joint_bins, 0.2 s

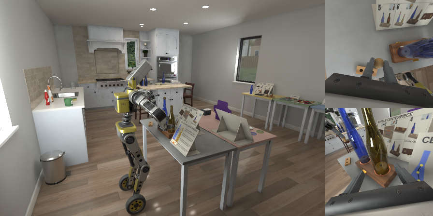R joints 44 79 -100 126 -97 -23 -33, 345 -168 165, 64 71 -29, 74 -67 0, 85. L joints 56 78 -62 126 74 -66 -154, 409 275 233, 36 -20 -91, -38 -92 5, 26. Torso joints 448. Base. Camera -366 -1578 777, 40 88 -26, 91 -42 0

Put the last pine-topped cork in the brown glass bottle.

128 128 128 128 128 128 128 197 148 102 139 115 139 101 127 1 128 128 128 128
